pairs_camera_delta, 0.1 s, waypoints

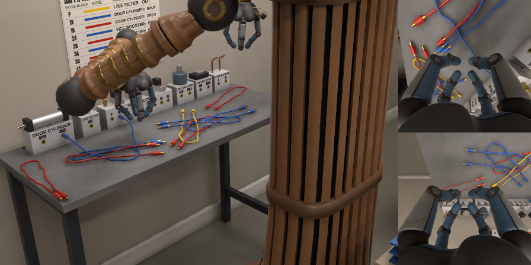R 172 -364 2057, -4 88 47, -100 -5 2, 33, tips 0 -26 178, 26 0 179, 0 26 179, -26 0 179. L -227 -67 1841, 7 88 47, -93 22 -29, 34, tips 0 27 179, 26 0 179, 0 -27 179, -26 0 179. Base. Camera 766, -4 -92 -40

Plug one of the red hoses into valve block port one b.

R: position x=+0 y=+0 z=+1 rotation rx=+0.0 ry=-0.1 rz=+0.0 grip=+1 thumb thumb_x=+0 thumb_y=+0 thumb_z=+0 index index_x=+0 index_y=+0 index_z=+0 middle middle_x=+0 middle_y=+0 middle_z=+0 ring ring_x=+0 ring_y=+0 ring_z=+0 | L: position x=+18 y=+13 z=-35 rotation rx=+2.2 ry=+25.7 rz=+9.5 grip=-1 thumb thumb_x=+0 thumb_y=+0 thumb_z=+1 index index_x=+1 index_y=+0 index_z=+0 middle middle_x=+0 middle_y=+0 middle_z=+0 ring ring_x=+0 ring_y=+0 ring_z=+0 | base forward=+0 left=+0 turn_left=+0.0
